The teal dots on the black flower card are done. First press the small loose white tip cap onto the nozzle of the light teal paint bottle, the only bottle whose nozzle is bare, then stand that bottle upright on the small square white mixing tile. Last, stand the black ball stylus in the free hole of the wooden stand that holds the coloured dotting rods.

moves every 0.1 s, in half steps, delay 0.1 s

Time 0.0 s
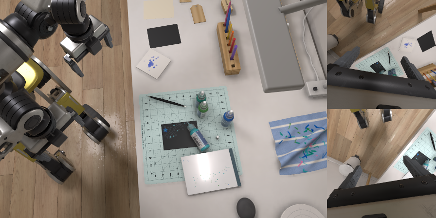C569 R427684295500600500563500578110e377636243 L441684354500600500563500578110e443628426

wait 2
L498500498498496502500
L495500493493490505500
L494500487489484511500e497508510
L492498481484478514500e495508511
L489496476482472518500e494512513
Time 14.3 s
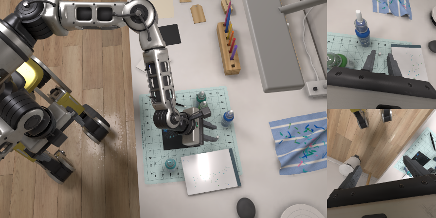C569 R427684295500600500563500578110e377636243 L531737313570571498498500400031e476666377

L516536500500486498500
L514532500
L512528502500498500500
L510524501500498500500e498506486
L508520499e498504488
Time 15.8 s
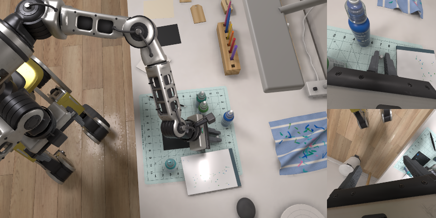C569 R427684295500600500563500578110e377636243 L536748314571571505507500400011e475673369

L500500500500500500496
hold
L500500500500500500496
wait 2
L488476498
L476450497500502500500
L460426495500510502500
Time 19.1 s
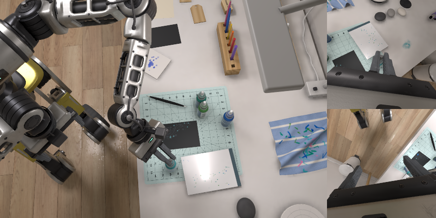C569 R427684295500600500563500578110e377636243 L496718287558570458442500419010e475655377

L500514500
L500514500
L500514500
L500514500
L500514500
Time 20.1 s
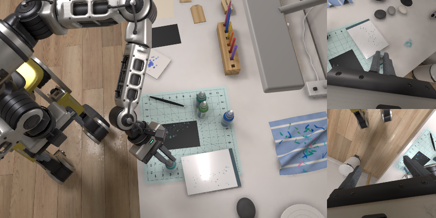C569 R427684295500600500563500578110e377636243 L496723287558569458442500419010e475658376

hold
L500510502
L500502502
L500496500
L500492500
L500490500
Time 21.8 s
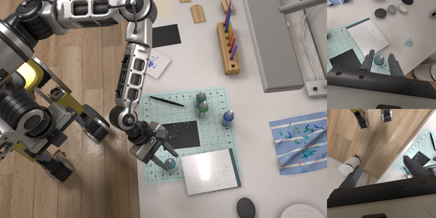C569 R427684295500600500563500578110e377636243 L496723287557571459442500419038e475658376

hold
L500500500502500502500
L500506500507500509500
L500510500514500520500e498484488
L500514500519500527500e496480481
L500514500522500529500
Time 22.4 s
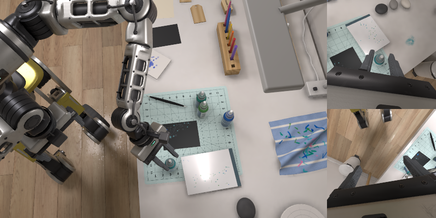C569 R427684295500600500563500578110e377636243 L496724287552577463442500419038e475656375

L498516500522500531500
L498516502520500531500
L498516502521500529500
L498512502517500526500
L496510499513500522500
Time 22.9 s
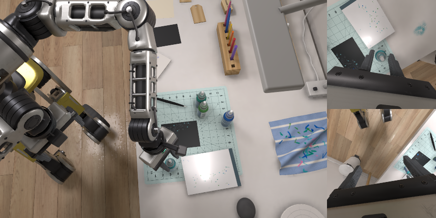C569 R427684295500600500563500578110e377636243 L496728288529594480442500419038e474656368

L498508500512502516500
L498506500507502509500
hold
hold
L502500500500498500495
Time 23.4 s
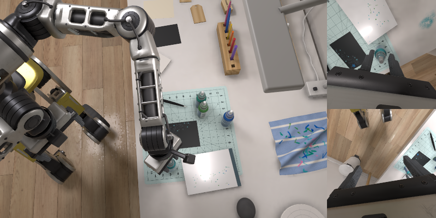C569 R427684295500600500563500578110e377636243 L495730288516598488441500419038e474658363

hold
L500500500500500500495
hold
L500498500500500500495
hold
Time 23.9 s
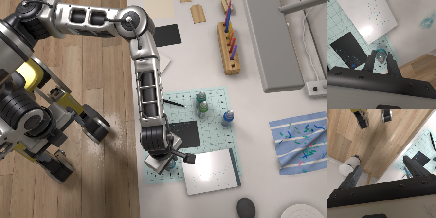C569 R427684295500600500563500578110e377636243 L495730288516598488441500419025e474658363

L500500500500500500495
L500500500
L500500500500500500495
hold
L500500500500500500504
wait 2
L498478512
L496456528500498500500
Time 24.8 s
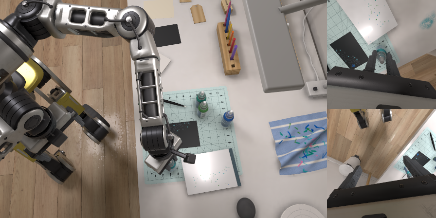C569 R427684295500600500563500578110e377636243 L495730288516598488441500419025e474658364

L491452557500484502500e501462557
L483464587501466506500e500466577
L479474604501452508500
L478484612501442508500
L477492616503438510500
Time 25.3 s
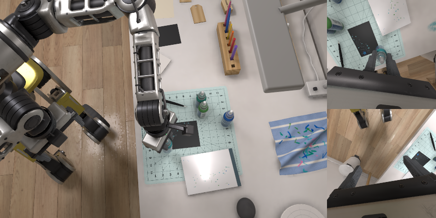C569 R427684295500600500563500578110e377636243 L492720305516598491460498408025e474651380

L477494616503436510500
L479496616503434506500
L479498616503434504500e470508593
L477500616505434505500
L477502616505432505500
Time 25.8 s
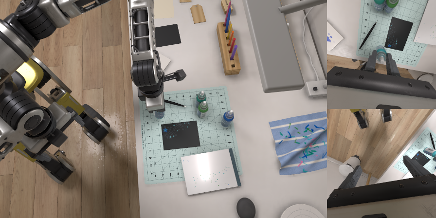C569 R427684295500600500563500578110e377636243 L486718338512599501523498403025e468654411

L477504616506432503500
L477504614506432501500
L478504610506430501500
L481506604506430499500
L482508596508432497500
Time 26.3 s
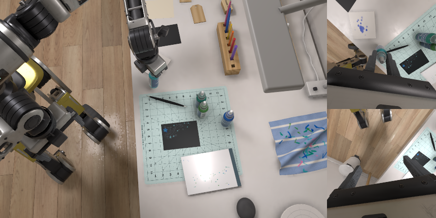C569 R427684295500600500563500578110e377636243 L481719365508599510571501430025e457664429

L483510589508434497500
L487512573509442495500
L488514559509450495500
L493518541506462497500
L495520526502474498500
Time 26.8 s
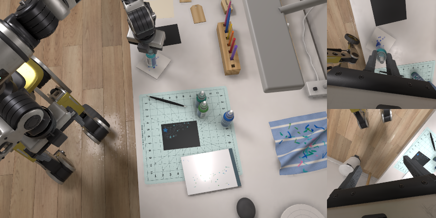C569 R427684295500600500563500578110e377636243 L477722387503598519598501481025e443676441

L498514514502488498500
L499504504
hold
hold
L500508500
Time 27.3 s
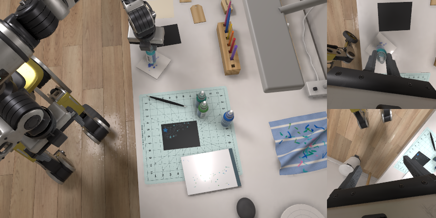C569 R427684295500600500563500578110e377636243 L477725390502598521599500489025e441676442

L500516500
L500520500e498492504
L500516500498500500500e498490502
L500512500
L500510500
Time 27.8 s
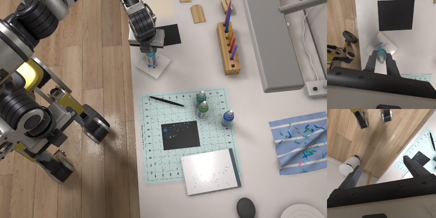C569 R427684295500600500563500578110e377636243 L477728390502598520599500489025e441675442

hold
hold
hold
L500500500
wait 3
L500500500500500500518
hold
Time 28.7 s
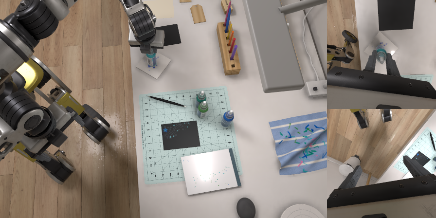C569 R427684295500600500563500578110e377636243 L477729389503598520599500489025e441675442

hold
hold
L500492500
L500470498
L501446490500498500500
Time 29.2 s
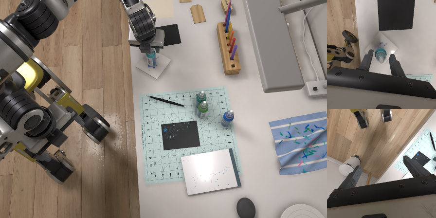C569 R427684295500600500563500578110e377636243 L477726389503598520599499489043e441675442

L501426478498492498500
L503426464495482493500
L504454450490462485500
L505486442484446480500
L506510440480440479500
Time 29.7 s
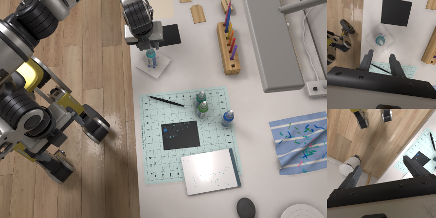C569 R427684295500600500563500578110e377636243 L477713379508599514598490516043e448671438

L508522440480440479500
L508530440478440481500
L507536442476440481495
L507538444474440483500
L507540446472442484495
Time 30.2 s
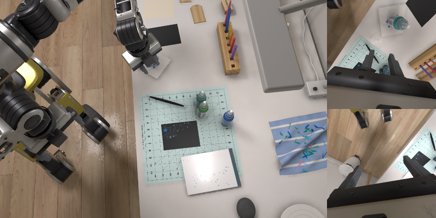C569 R427684295500600500563500578110e377636243 L479721363521598502572483567038e453668433

L509542449471444488500
L508544455471446490495
L509542463473452490500
L508540473479462493500e510498485
L506540483486476496500e510498487
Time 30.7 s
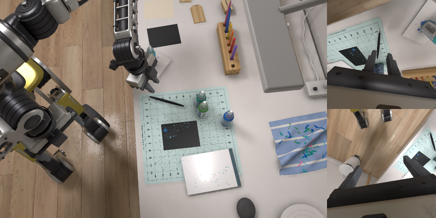C569 R427684295500600500563500578110e377636243 L481732352531595491534498594028e458667428

L505534491492488497500e507498489
L504520497
L502504498498500500503
hold
L500498500500500500495
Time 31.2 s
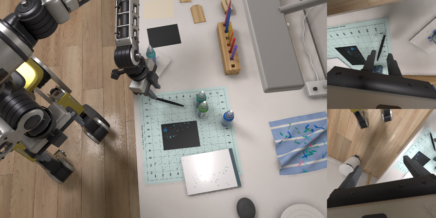C569 R427684295500600500563500578110e377636243 L482737351533594489529501596031e459667427

L500500500
hold
hold
L504518499
L506536497502502500500
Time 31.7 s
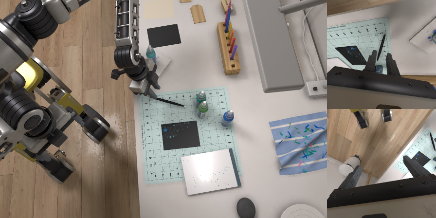C569 R427684295500600500563500578110e377636243 L482738351533594490529501596026e459667426

L506542497
L506538497
L506534499
L506530499
L504522499
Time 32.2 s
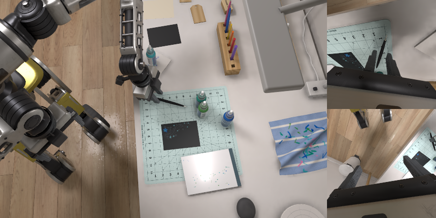C569 R427684295500600500563500578110e377636243 L484747350532594490530500596026e462668423

L502516500
L500508500
hold
hold
L500500500500500500493
hold
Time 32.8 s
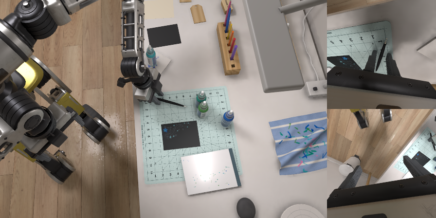C569 R427684295500600500563500578110e377636243 L484750350533594490530500596026e463669422

L500500500500500500493
hold
L500500500500500500496
hold
L500500500500500500497
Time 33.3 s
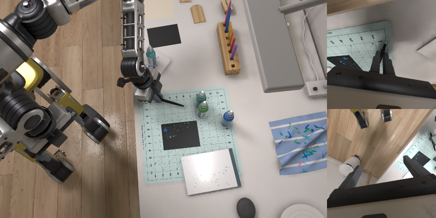C569 R427684295500600500563500578110e377636243 L484750350533594490530500596009e463669422

hold
hold
hold
L499472504
L498444514502502500500
L502422534508510497500
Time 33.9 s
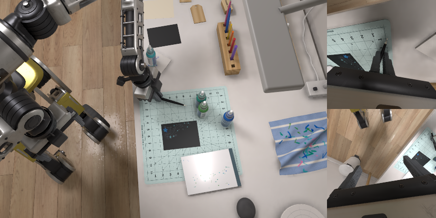C569 R427684295500600500563500578110e377636243 L484744351532594490530500595009e461668425

L507418553517518492500
L518428561532532488500
L529442560544544485500
L541454558552548485500
L548458552554548487500
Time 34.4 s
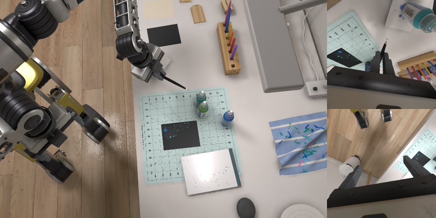C569 R427684295500600500563500578110e377636243 L489728365541591504553473581009e453668433

L554462547556546491500
L559466542557544495500
L564468536559542497500
L566468533561542500500
L569470529560540504500
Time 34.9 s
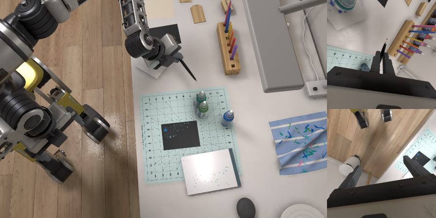C569 R427684295500600500563500578110e377636243 L504718376553580529574440530009e456667430

L574472524561538508500
L576474520563534510500e532482456
L579476516563532512500e532476454
L583476511563530514500
L584480507564528518500
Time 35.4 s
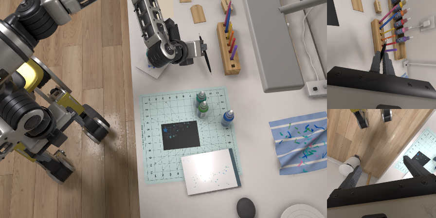C569 R427684295500600500563500578110e377636243 L527710382561559553579450465009e466662417

L585484501564526520500
L583488497562522522500
L576496492558518521500
L564504490548514518500e525514429
L548518490531508512500e517524446
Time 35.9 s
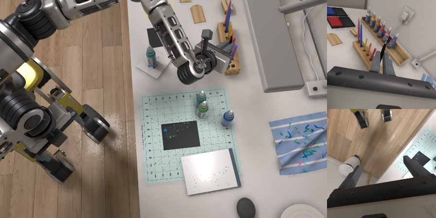C569 R427684295500600500563500578110e377636243 L546708381562539568576490436009e472660401

L534528490515504506500
L519522494
hold
hold
hold
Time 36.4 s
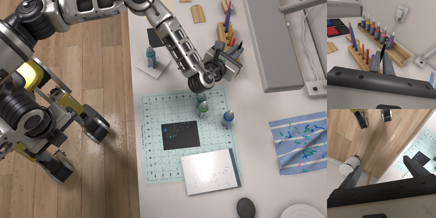C569 R427684295500600500563500578110e377636243 L552712379563534570575500434009e475664391

L500506498
L501514496500502502500
L500518498
L500520500500500500500
L500522500
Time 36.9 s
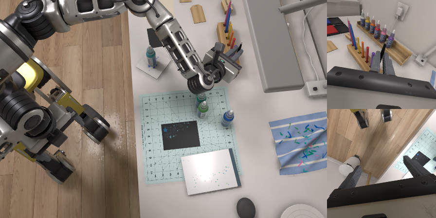C569 R427684295500600500563500578110e377636243 L552715379563534570574500433009e475665391

L502524498500500502500
L502524500
L504524501499500504500
L504522501
L504518501498500504500
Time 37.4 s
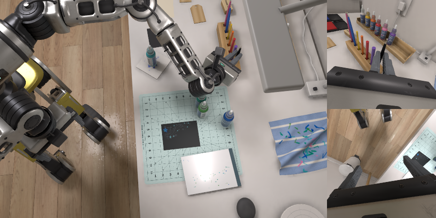C569 R427684295500600500563500578110e377636243 L553721379562536570574502433009e476669388

L502514500
L502512500500500502500
hold
L500504500500500502500
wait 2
L500500500500500500500
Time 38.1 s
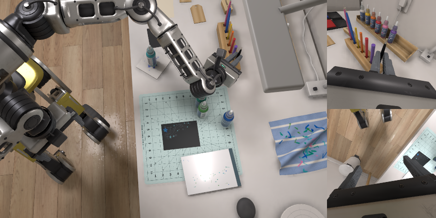C569 R427684295500600500563500578110e377636243 L553723379561537570575503433009e476670388

hold
hold
hold
L500502500500500500517
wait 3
L497496496
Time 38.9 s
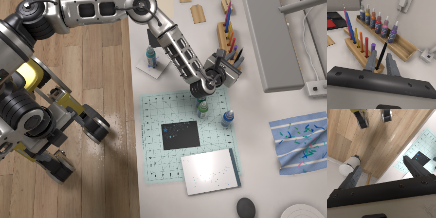C569 R427684295500600500563500578110e377636243 L553724379561537570575503433026e476670388

L488490484500500502500
L477480473
L470464466
L470452466
L474446470
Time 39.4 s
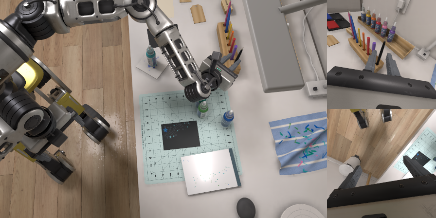C569 R427684295500600500563500578110e377636243 L547716372561537570574503433026e476666388

L479448475
L482456482
L488468486
L495482493
hold
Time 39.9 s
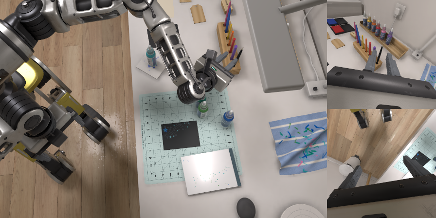C569 R427684295500600500563500578110e377636243 L543706368561537570574503433026e475662388

hold
hold
hold
hold
hold
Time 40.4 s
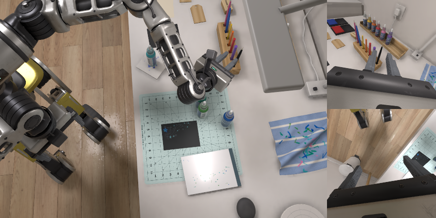C569 R427684295500600500563500578110e377636243 L543706368561537570575503433026e475662388

hold
hold
hold
hold
hold
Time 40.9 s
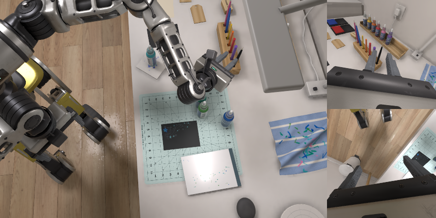C569 R427684295500600500563500578110e377636243 L543706368561537570575503433026e475662388

done
